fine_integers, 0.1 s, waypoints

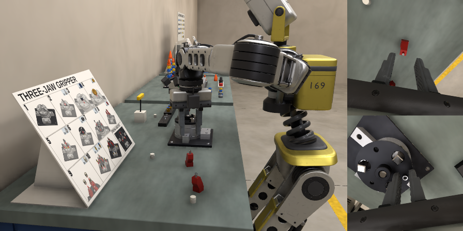R 363 -45 946, 0 0 -100, 85 -52 0, 16. L 315 237 969, 0 0 -100, -95 -30 0, 36. Base. Camera 242 1135 1257, 13 -96 -26, -99 -13 0
36269,-4545,94559,27400,15354,23,1551,31546,23742,96946,25321,-18552,23,3595,0,0,0

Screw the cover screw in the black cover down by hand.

36347,-4538,94535,20975,23374,27,1551,31587,23648,96981,25240,-18660,-71,3595,40,2,-4
